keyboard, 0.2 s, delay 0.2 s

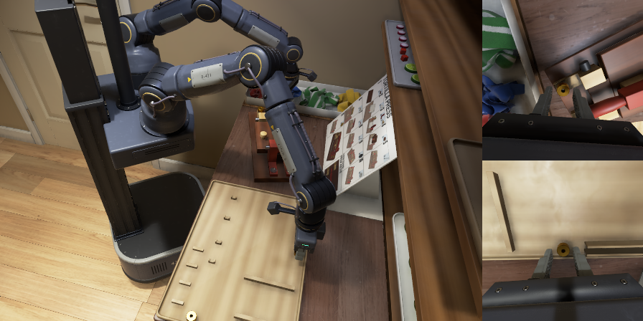R 184 801 488, 0 100 0, 18 0 98, 36. L 193 763 1097, 0 100 0, -50 0 -87, 36. Base. Camera 1601, 2 70 71, 100 -3 0

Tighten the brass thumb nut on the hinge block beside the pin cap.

R> f6
